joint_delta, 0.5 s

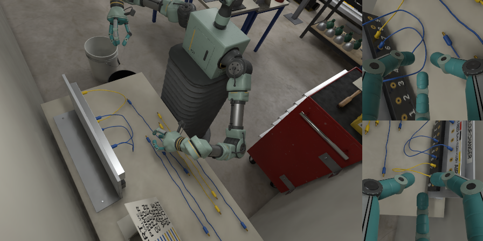R joints 70 64 -42 121 131 -82 88, 450 -184 343, 31 72 -62, 95 -23 21, 26, tips 0 -21 146, 18 11 146, -18 11 146. L joints 29 46 -8 105 127 -108 51, 479 250 151, 21 -72 -66, -92 8 -38, 26, tips 0 21 146, 18 -10 147, -18 -11 147. Torso joints 361. Base. Camera 791 593 1018, -44 -35 -83, -81 55 20

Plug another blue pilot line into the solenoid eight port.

R501500500501501500501501t500500500i501501500m501499500 L490428475322553404282499t500500500i500500499m499500499 B500500500
